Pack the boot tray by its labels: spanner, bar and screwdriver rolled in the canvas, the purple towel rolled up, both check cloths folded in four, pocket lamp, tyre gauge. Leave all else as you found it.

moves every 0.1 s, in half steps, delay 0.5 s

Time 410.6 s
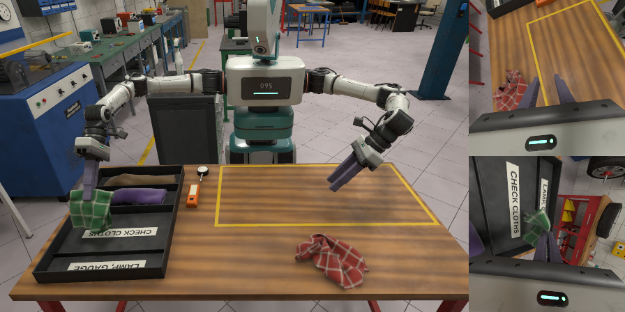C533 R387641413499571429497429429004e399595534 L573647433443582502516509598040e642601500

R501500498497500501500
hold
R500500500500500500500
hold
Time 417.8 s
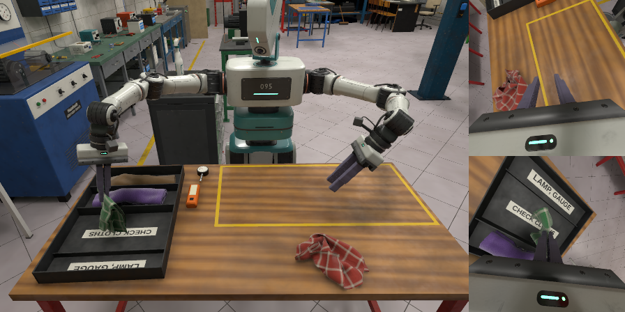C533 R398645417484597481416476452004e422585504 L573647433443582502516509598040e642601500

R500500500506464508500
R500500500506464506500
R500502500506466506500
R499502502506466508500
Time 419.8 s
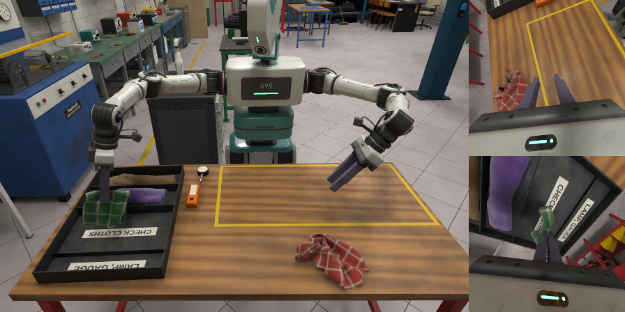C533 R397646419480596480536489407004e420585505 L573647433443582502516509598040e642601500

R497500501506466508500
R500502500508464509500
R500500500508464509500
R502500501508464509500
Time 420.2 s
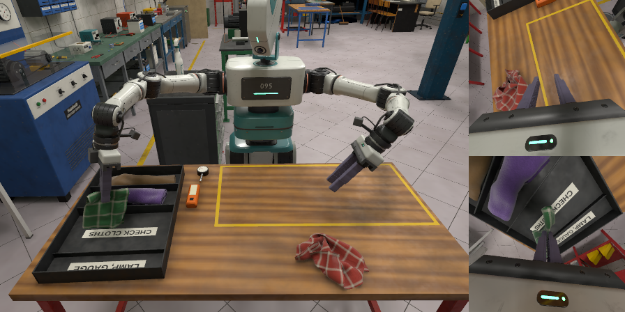C533 R397646419480596480559496420004e420585506 L573647433443582502516509598040e642601500

R499500502508466509500e499492504
R499500502508468509500e502492501
R502500501506468506500
R500500500506470506500
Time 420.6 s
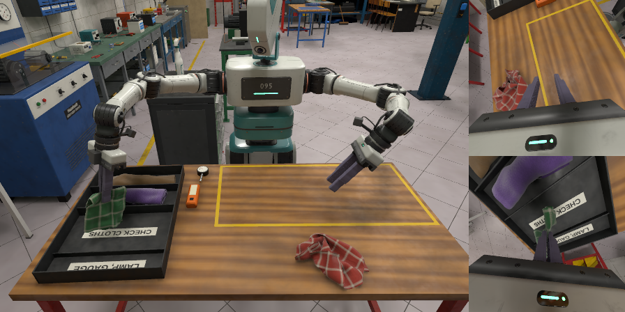C533 R397646419479596480579505439004e419586506 L573647433443582502516509598040e642601500

R498500499506476506500
R500500500503486503500
hold
hold
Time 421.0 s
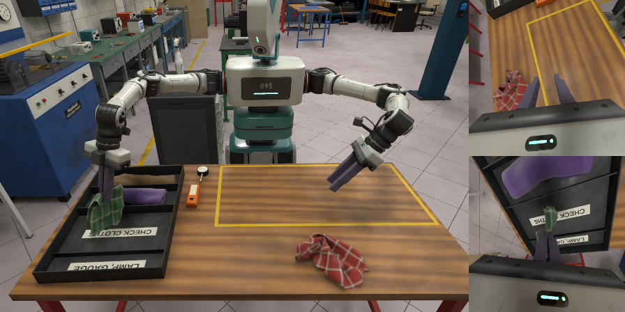C533 R397646419478595479591513461004e419584507 L573647433443582502516509598040e642601500

hold
hold
hold
hold
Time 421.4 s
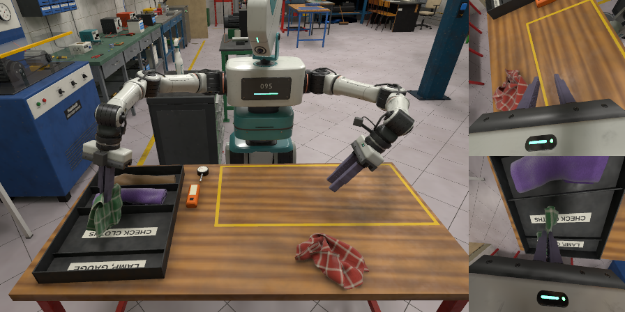C533 R397646419478595479596517476004e419585507 L573647433443582502516509598040e642601500

hold
hold
hold
R502508501501500503500
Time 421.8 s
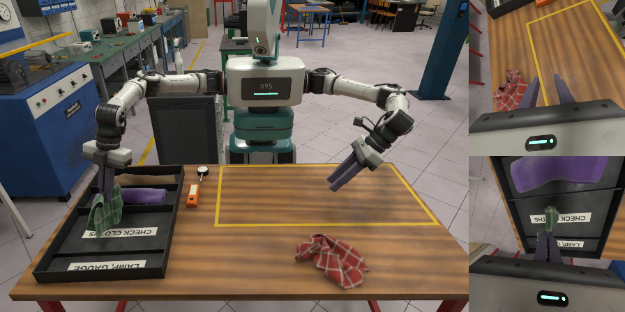C533 R397646419478595479596517476004e419585507 L573647433443582502516509598040e642601500

R504518501
R508526503
R508530503499500502500
R509530503
R510528501501500503500
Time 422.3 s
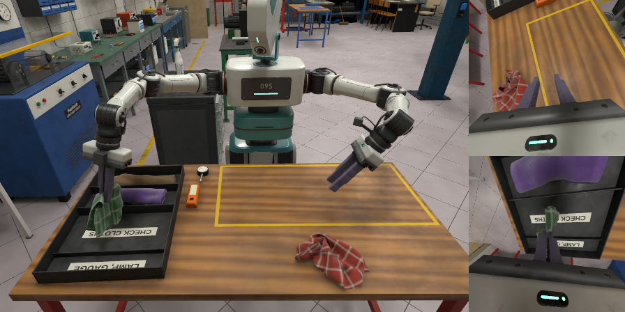C533 R397646419478595479595517475004e419585507 L573647433443582502516509598040e642601500

R513524500501498503500
R515522499501498503500
R518520497503498505500
R523518495502498507500
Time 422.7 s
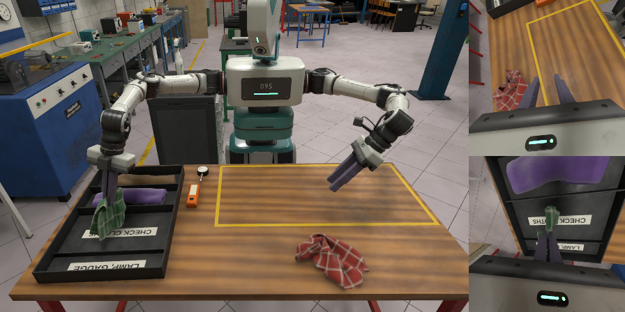C533 R398650419476595479595518475004e418586508 L573647433443582502516509598040e642601500

R525518496502498507500
R527518496504498508500
R527518496504498508500
R528518497503498509500
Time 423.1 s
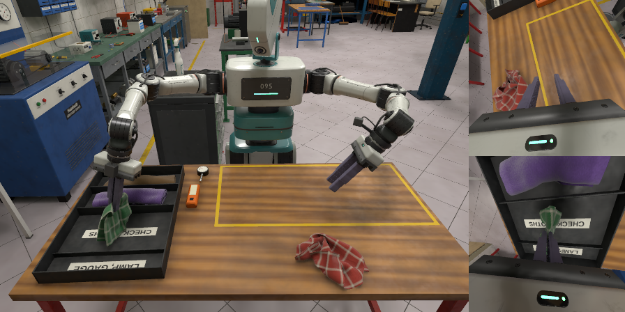C533 R401657419474595480595521476004e418588507 L573647433443582502516509598040e642601500

R528518499503498509500
R526516498505498510500
R524516497505498510500
R522514497505498510500
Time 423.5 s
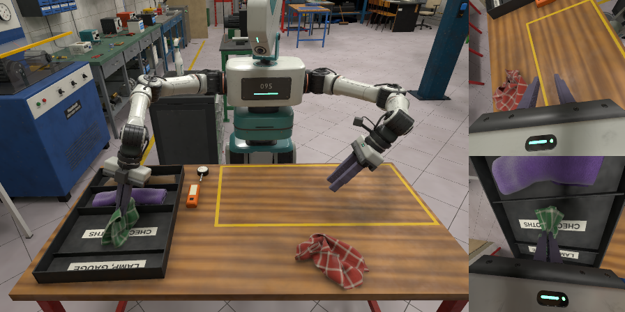C533 R406661418469593481594526478004e420588505 L573647433443582502516509598040e642601500

R522514499504498512500
R522516499504496514500
R522516499504496514500
R520516498505496516500
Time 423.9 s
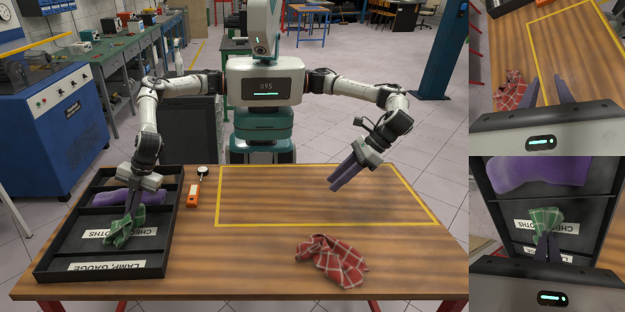C533 R412665418463591484592534480004e424589501 L573647433443582502516509598040e642601500

R520514498504496518500
R522514499506496519500e534518480
R520514498506496519500e534522480
R518516497506496519500
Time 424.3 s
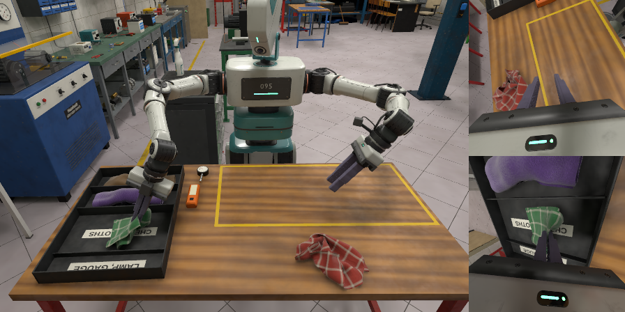C533 R417668417455588486589543483004e430590497 L573647433443582502516509598040e642601500

R515512499504496518500
R513510500505496516500
R511506499504496514500
R508504501503496511500
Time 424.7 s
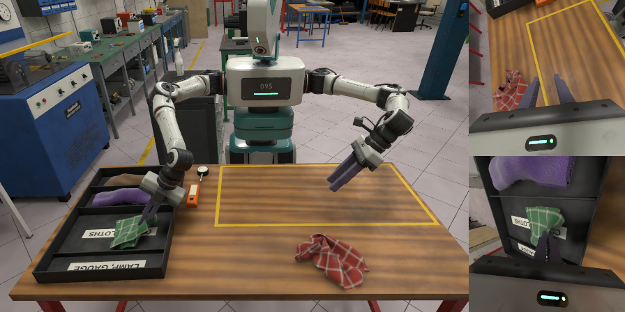C533 R421671417446583487584553487004e437593493 L573647433443582502516509598040e642601500

R504502499502498507500
hold
hold
hold
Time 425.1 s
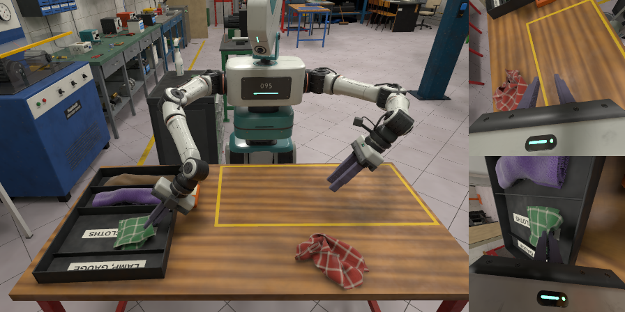C533 R425674417434574489575566492004e444597489 L573647433443582502516509598040e642601500

hold
R498498499500500500514
R496496501500500500513
R496494501
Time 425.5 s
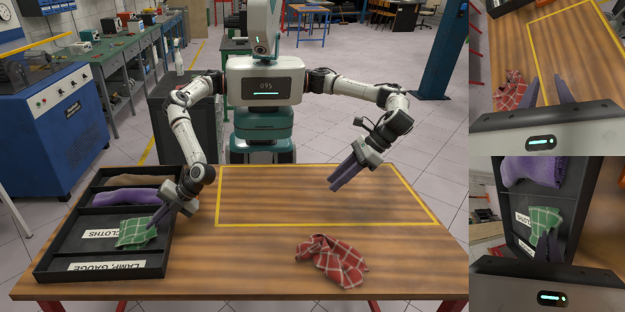C533 R426674417430571489571570494004e447598488 L573647433443582502516509598040e642601500

R497494501500500500516
R500496500501500498500
R504496499499500496506
R508496501499500491500
R512498502498500487509
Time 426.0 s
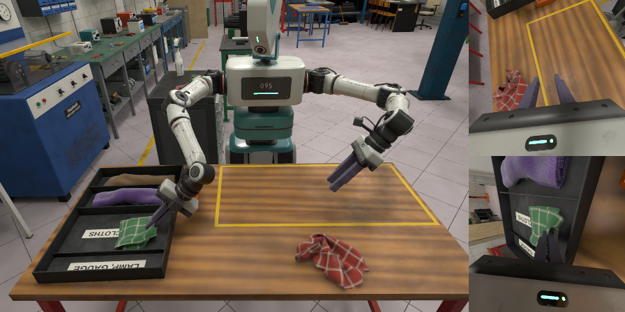C533 R426674417430571489572570494009e447598488 L573647433443582502516509598040e642601500

R513500500499500485500
R513498498499500483500
R513496498499500483500
R515494501499500483500
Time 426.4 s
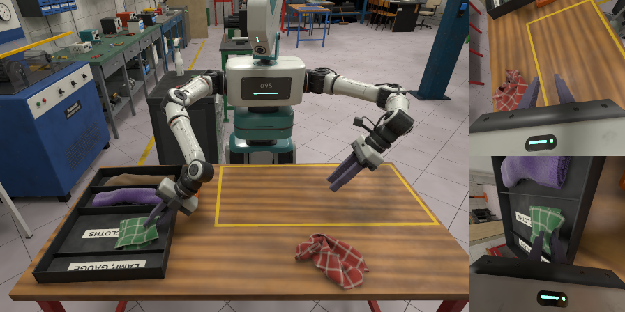C533 R426673417432572489573568494023e446597488 L573647433443582502516509598040e642601500

R515492501497500482500
R515490501498500480504
R513488500500500481500
R511486499499502483506
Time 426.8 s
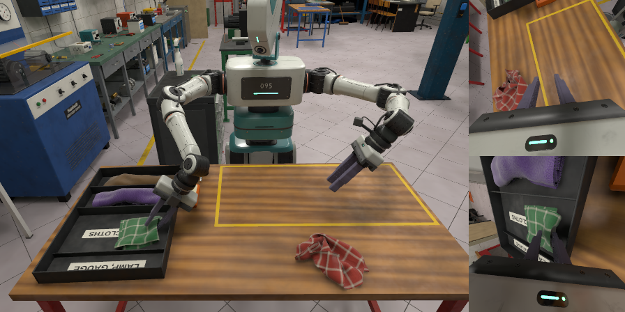C533 R429672417441580488581559494027e442595490 L573647433443582502516509598040e642601500

R506482500497504484500
R506478500497506484505
R506472502497506484500
R503466503498506487500
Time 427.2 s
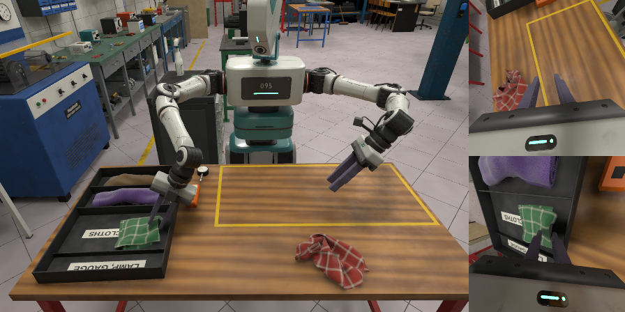C533 R432671417451586487587548493027e438593492 L573647433443582502516509598040e642601500

R501462503498508487500
R502460501498508487504
R503462499498506487500
R504468501497506489500
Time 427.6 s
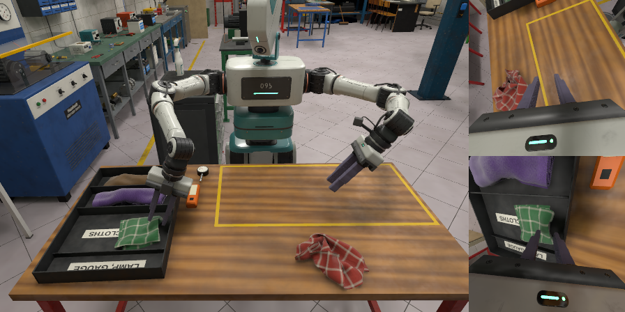C533 R434666417463592487593535489035e434591494 L573647433443582502516509598040e642601500

R502474501497504491500
R503482499499504491500
R501492498
R501498498501500498504
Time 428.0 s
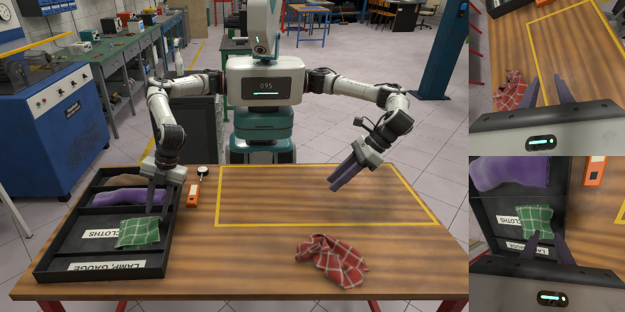C533 R434658417473595487595525484039e431588497 L573647433443582502516509598040e642601500

R502500501
hold
hold
R500500500500500500504
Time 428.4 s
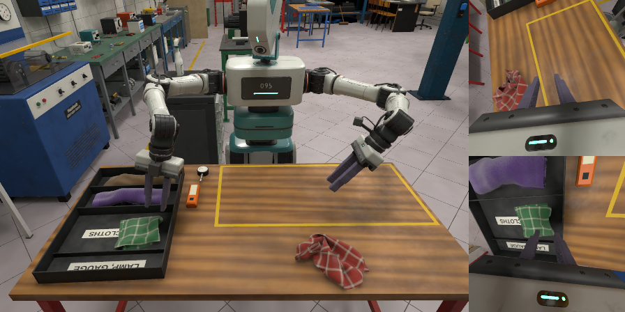C533 R435653417479597486596518480039e429586498 L573647433443582502516509598040e642601500

hold
hold
R513500500496506494500
R530498499494512487500
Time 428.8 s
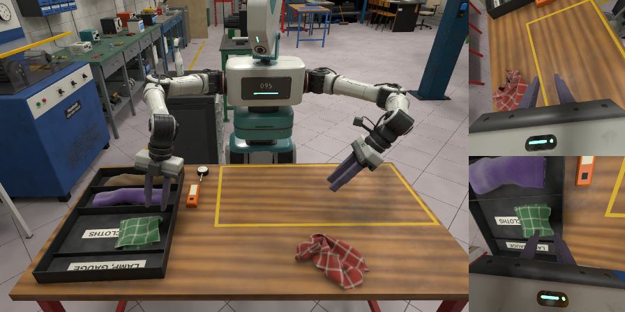C533 R435653417479597486597518481039e429586498 L573647433443582502516509598040e642601500

R545496498493516483504
R554496495491516482500
R563496494492516480500
R569494496492516480500
R575492496490518480500
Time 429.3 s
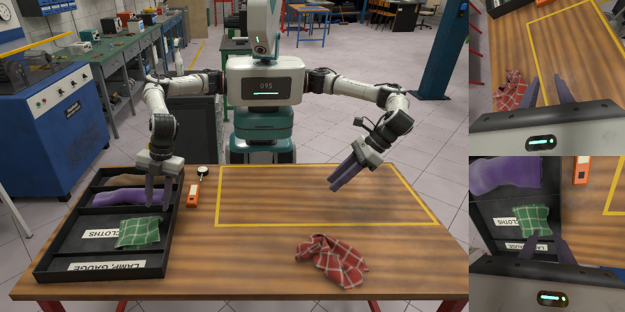C533 R436653417481597486596516479043e429586499 L573647433443582502516509598040e642601500

R577492496491518478500
R577494496491518478500
R577496496492516480504
R575496496492514480500
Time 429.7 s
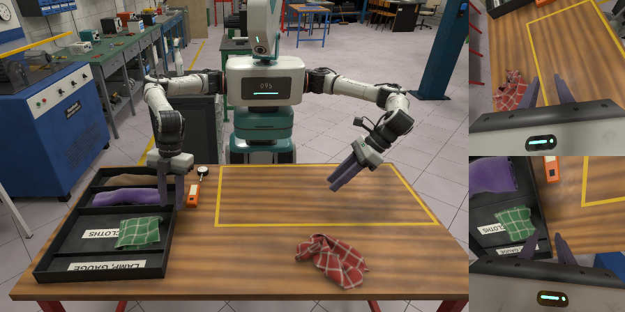C533 R448652416492598481594501466043e428586499 L573647433443582502516509598040e642601500

R573496495491514482500
R570500494493516483500
R571504490495514484500
R572508486496514486500
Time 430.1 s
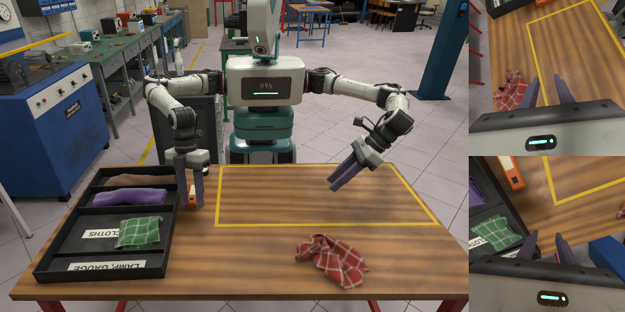C533 R467650416505596473586482453051e428586499 L573647433443582502516509598040e642601500

R576508481494514485500
R578512480494514485500
R579518478494514485500
R580516476494514487500e547506478
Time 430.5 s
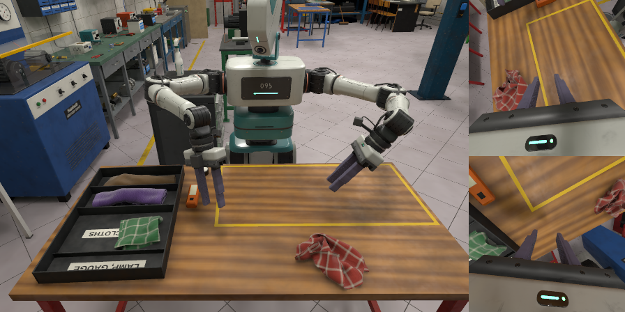C533 R483650414514593467577469445051e430587498 L573647433443582502516509598040e642601500

R578514475496514488500e551504479
R573512476496512488500
R571514477494512487500
R565514477494512487500
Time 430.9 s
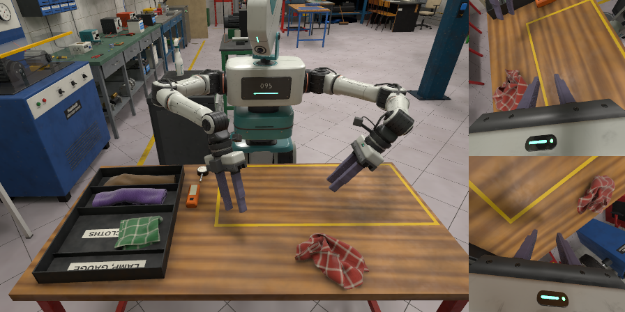C533 R500653410520590462567459438051e436589493 L573647433443582502516509598040e642601500

R560512478496512488500
R553510480495510490500
R546510482495510490500
R537510485497510491500
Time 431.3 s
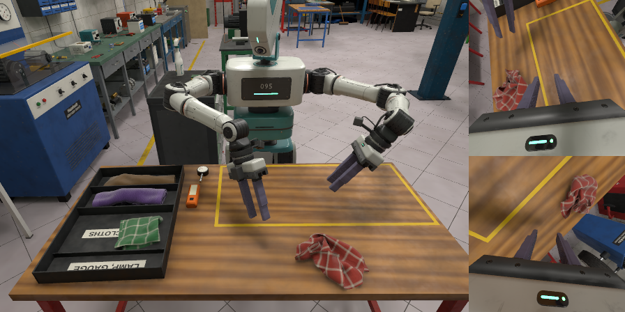C533 R517656405524587457556451433051e448591488 L573647433443582502516509598040e642601500

R527506490496508492500
R515502494497504495500
hold
hold
